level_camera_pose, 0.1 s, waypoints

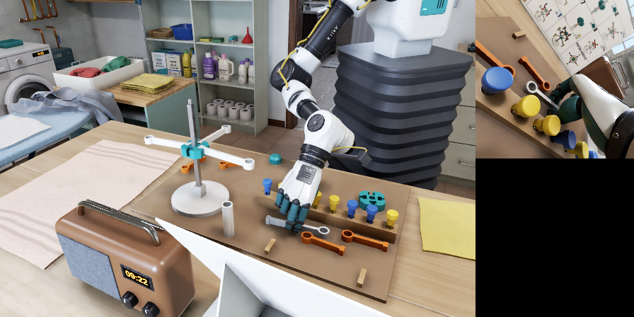R 110 526 629, -24 97 2, -39 -8 -92, 13, tips 13 30 125, 24 58 126, 6 59 126, -10 40 66, -21 39 60. Base. Camera 553, -2 49 87, 100 4 0
R527632407476597502461492408013t500500500i500500500m500500500r500500500l500500500 B500500500

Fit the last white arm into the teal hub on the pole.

R527633408477597502461492408000t502508499i500493499m500494499 B500499501
